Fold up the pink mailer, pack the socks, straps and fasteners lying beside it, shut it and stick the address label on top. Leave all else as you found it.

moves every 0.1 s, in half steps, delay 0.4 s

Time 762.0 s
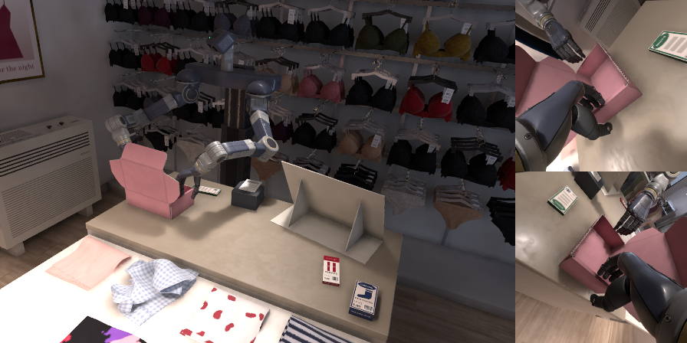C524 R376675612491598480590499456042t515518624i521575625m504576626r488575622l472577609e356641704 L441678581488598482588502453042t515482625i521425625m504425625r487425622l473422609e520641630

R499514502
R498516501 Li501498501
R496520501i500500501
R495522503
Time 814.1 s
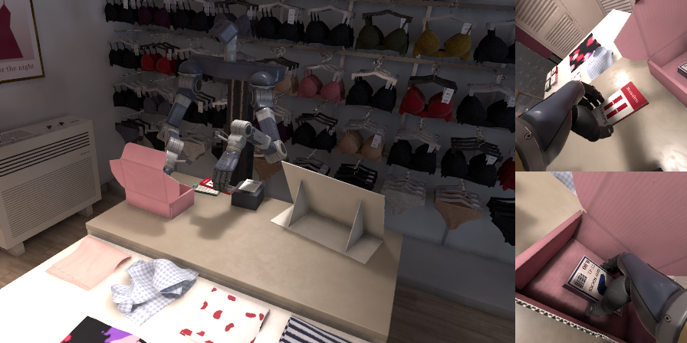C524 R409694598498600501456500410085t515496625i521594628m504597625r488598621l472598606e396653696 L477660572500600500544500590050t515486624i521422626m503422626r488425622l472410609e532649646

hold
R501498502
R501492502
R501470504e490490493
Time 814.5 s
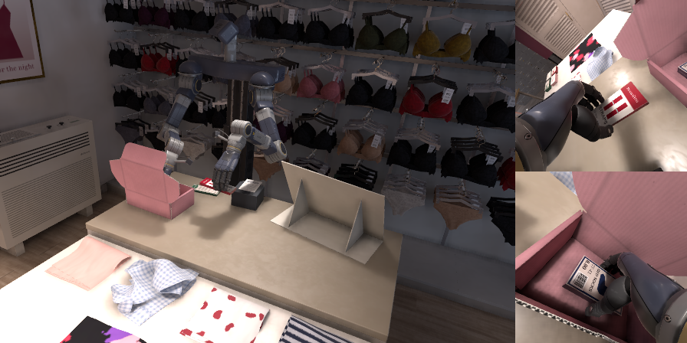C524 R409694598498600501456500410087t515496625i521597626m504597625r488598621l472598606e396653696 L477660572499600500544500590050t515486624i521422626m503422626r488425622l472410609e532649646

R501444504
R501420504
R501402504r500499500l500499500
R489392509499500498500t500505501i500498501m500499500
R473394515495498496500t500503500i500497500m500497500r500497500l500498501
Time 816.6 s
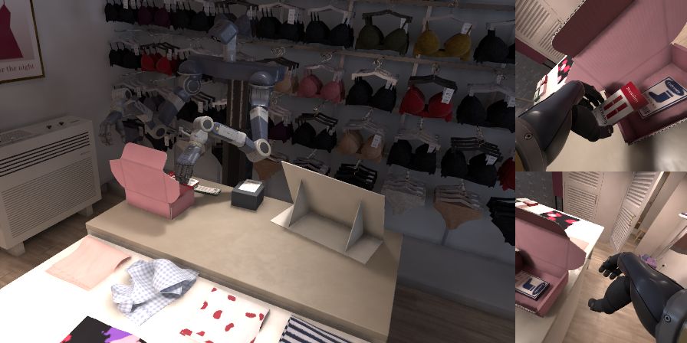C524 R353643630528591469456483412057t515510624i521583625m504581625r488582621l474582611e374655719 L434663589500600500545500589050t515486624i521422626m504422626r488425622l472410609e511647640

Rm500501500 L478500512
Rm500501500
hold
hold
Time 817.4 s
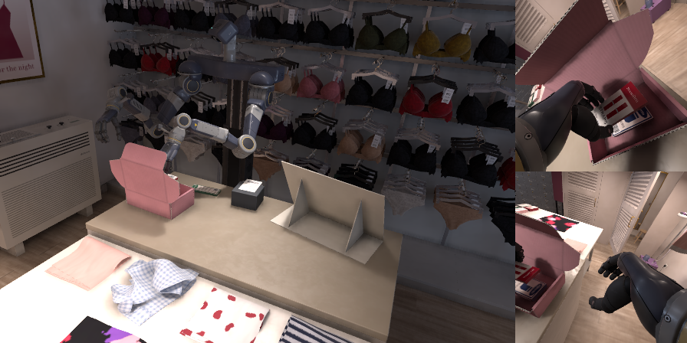C524 R349641632530590467456482412052t515513624i520581625m504581625r488581621l473583609e373654720 L413665597500600500545500589050t515486624i521422626m504422626r488426622l472410609e496643639

hold
L504498501
hold
hold
L504520501
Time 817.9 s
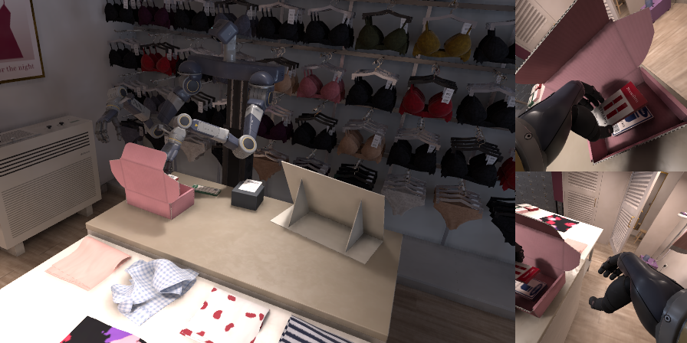C524 R349641632530590467456482412052t515513624i520581625m504581625r488581621l473583609e373654720 L414665597500600500545500589050t515486624i521422626m504422626r488426622l472410609e497643639

L504546499
L505564497
L504570499e512520514
L504564501
L504552501
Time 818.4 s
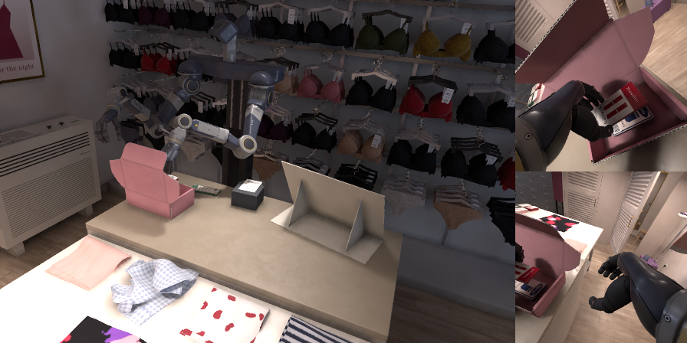C524 R349641632530590467456482412052t515513624i520581625m504581625r488581621l473583609e373654720 L414667597500600500545500589050t515486624i521422626m504422626r488426622l472410609e497644640

L501540502
L501528502
L501516502
Lt500489498i500507499m500504499
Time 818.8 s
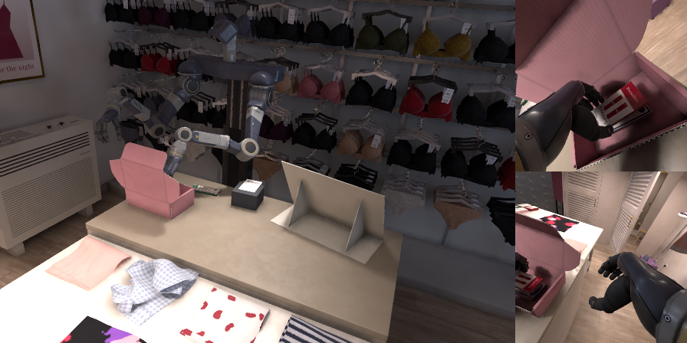C524 R349641632530590467456482412052t515513624i520581625m504581625r488581621l473583609e373654720 L414680597500600500545500589050t515486624i521422626m504422626r488426622l472410609e499649643

Lt500495500i500503500m500502500
Lt500501500i500499500m500499500r500499500
Lt500502500i500498500m500498500r500498500l500498499
Lt500502500i500497500m500497500r500496500l500497499
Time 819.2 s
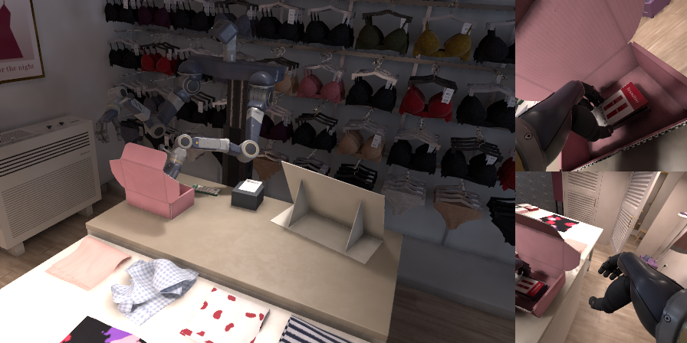C524 R349641632530590467456482412052t515513624i520581625m504581625r488581621l473583609e373654720 L414688597500600500545500589050t516486624i521422626m504422626r488426621l472410609e500651646

Lt500503500i500496500m500496500r500495500l500495498
Lt500509500i500490500m500490500r500487500l500493497
Lt500507500r500487500l500494497
Ll499497499
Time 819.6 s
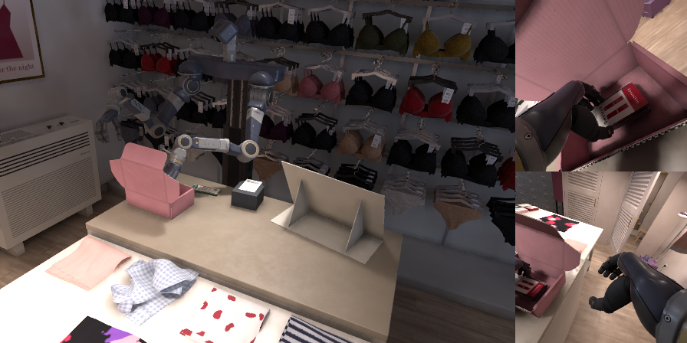C524 R349641632530590467456482412052t515513624i520581625m504581625r488581621l473583609e373654720 L414688597500600500545500589053t515489624i521420626m504421626r488425621l472410609e500651646

Ll499499500
Ll499501501
L502498501l500503501
L502496499
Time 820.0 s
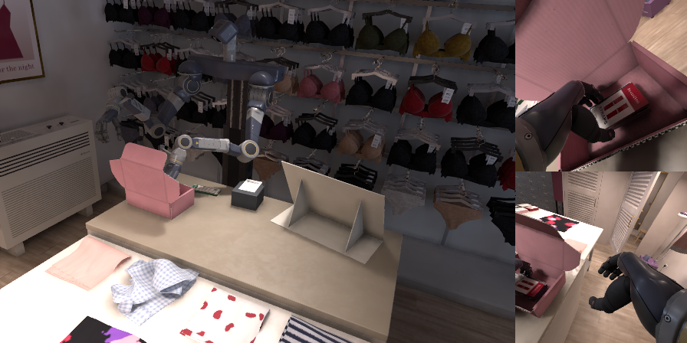C524 R349641632530590467456482412052t515513624i520581625m504581625r488581621l473583609e373654720 L414688597500600500545500589070t515496624i521411626m504412626r488413621l473405607e500651646

L504478499
L504458501
L504434501
L503418503t500501500i500499500m500499500r500499500l499496499
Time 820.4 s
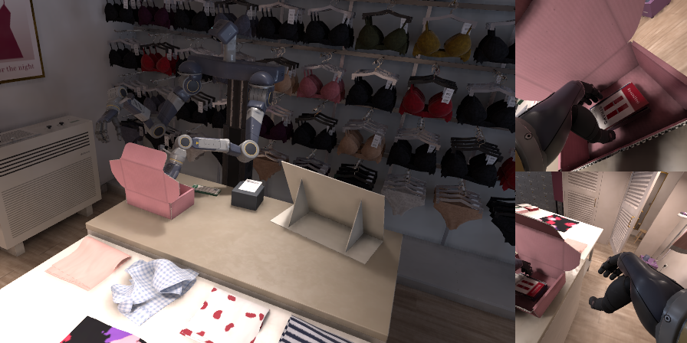C524 R349641632530590467456482412052t515513624i520581625m504581625r488581621l473583609e373654720 L414688597500600500545500589072t515497624i521410626m504410626r488409621l472407608e500651646

L514414510e497474476
L530422526500496500500t500503500i500497500m500497500r500497500l499495498e508482481
L553450545500492500500l500497499
L573482562500490500500t500503500i500497500m500497500r500497500l500497499
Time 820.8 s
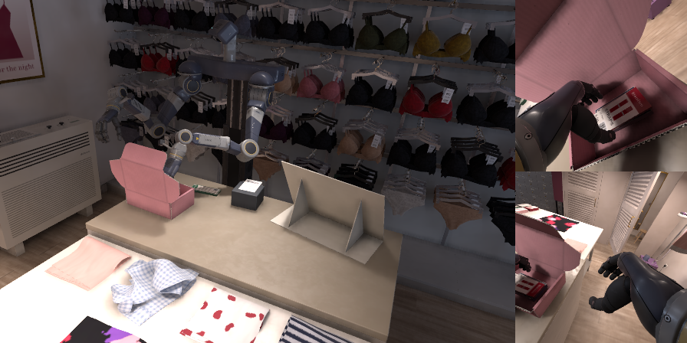C524 R349641632530590467456482412052t515513624i520581625m504581625r488581621l473583609e373654720 L415680596500600500545500589072t515497624i521410626m504410626r488409621l473411609e499649644

R504498501 L581502571502490499500m500498500r500498500l500497499
L580508572502490499500t500503500i500497500m500497500r500497500l500497499
L578512574501488498500m500497500r500497500l500497499e546544549
L578516574501488498500t500503500i500497500m500497500r500497500l500497499e545542558
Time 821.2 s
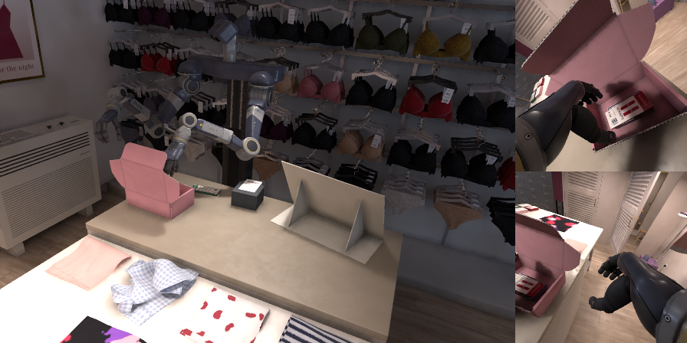C524 R349641632530590467456482412052t515513624i520581625m504581625r488581621l473583609e373654720 L420664602499600499542501591077t515499624i521407626m504407626r488407621l472407608e502647641

L571518570502490499500m500497500r500498500e539540564
L564518563502490499500t500502500i500498500r500498500l500498499e533538569
L553516554501492498500e525532562
L542510542501494498500t500501500
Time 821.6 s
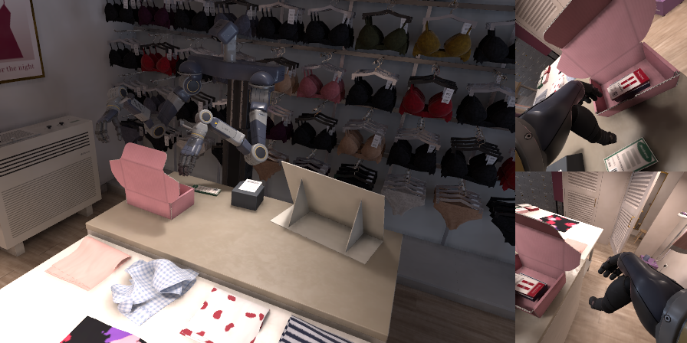C524 R350641632530590467456482412052t515513624i520581625m504581625r488581621l473583609e373654720 L437665617499600499535501594084t515503624i521404626m504404626r488403621l472403606e512657651

L525506527
hold
L501500502500500500500
hold
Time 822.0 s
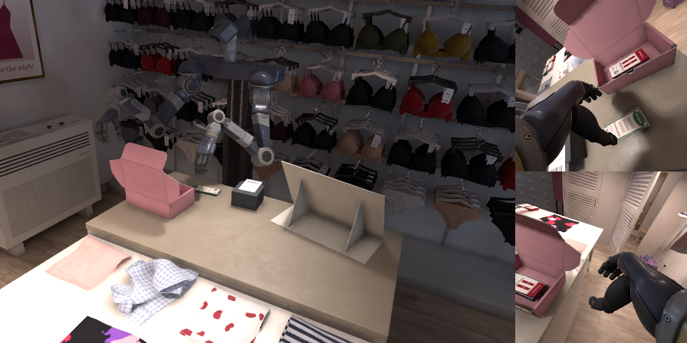C524 R350641632530590467456482412052t515513624i520581625m504581625r488581621l473583609e373654719 L451668631499600499528501596089t515505624i521401626m504401626r488401621l472401605e519665666

L501502502
L503520503
L501544502
L501560502500502500500
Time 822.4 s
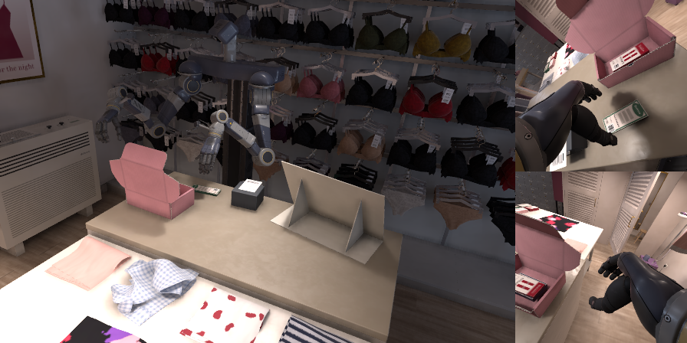C524 R349641632530590467456482412052t515513624i520581625m504581625r488581621l473583609e373654719 L454669634500600500527500596090t515506624i521401626m504401626r488401621l472401605e520667671

L499568502
L497560503
L497548503
L499542502
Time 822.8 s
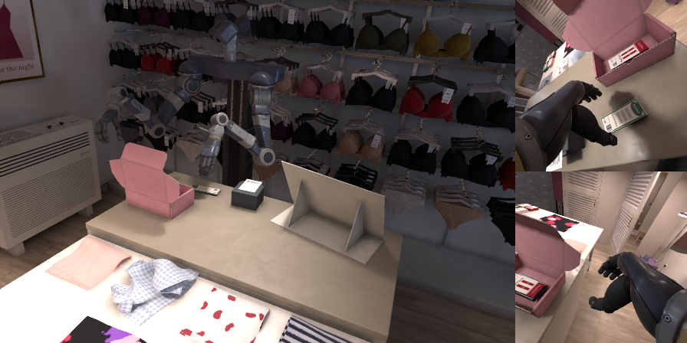C524 R349641632530590467456482412052t515513624i520581625m504581625r488581621l473583609e373654719 L454674634500600500527500596090t515506624i521401626m504401626r488401621l472401605e521669677

L501538502
L501536504e479488550
L501534504
L501524502
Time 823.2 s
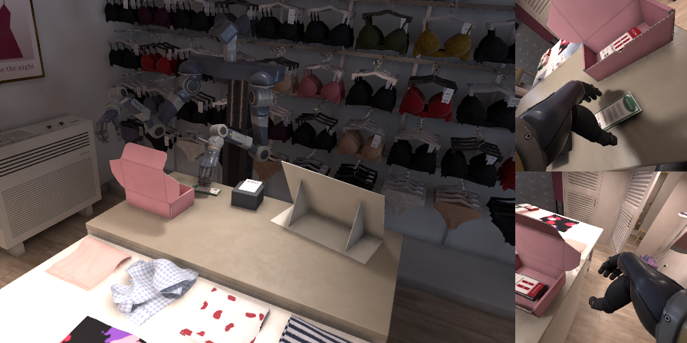C524 R350641632530590467456482412052t515513624i520581625m504581625r488581621l473583609e373654719 L453687634500600500528500596090t515506624i521401626m504401626r488401621l472401605e513672704

hold
hold
Lt500498500m500501499r500502500l500502501
L501500502500502500500t500495500i500504500m500504500r500505500l500504502
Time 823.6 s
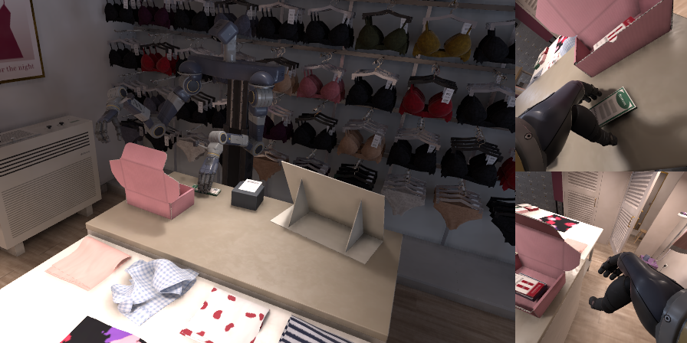C524 R349641632530590467456482412052t515513624i520581625m504581625r488581621l473583609e373654719 L452695635500600500528500596090t515506624i521401626m504401626r488401621l472401605e507669717

Lt500495500m500504500r500505500l500504502
Lt500495500m500505500r500505500l500504502
L504498501t500495500i500503500m500505500r500505500l500504502
Lt500495500i500503500m500505500r500505500l500504502
Lt500495500i500503500m500505500r500505500l500505501
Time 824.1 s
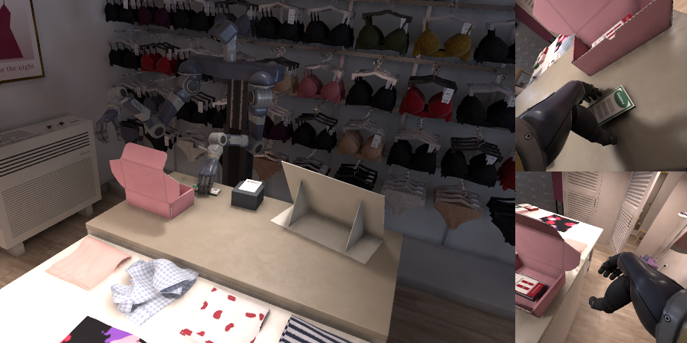C524 R349641632530590467456482412052t515513624i520581625m504581625r488581621l473583609e373654719 L452696635500600500528500596086t515503624i521402626m504403625r488403621l472403606e507669718

Lt500495500i500503500m500505500r500505500l500505501
Lt500495500i500503500m500505500r500505500l500506500
Lt500496500i500503500m500505500r500505500l500505500
Lt500496500i500503500m500505500r500505500l500504500
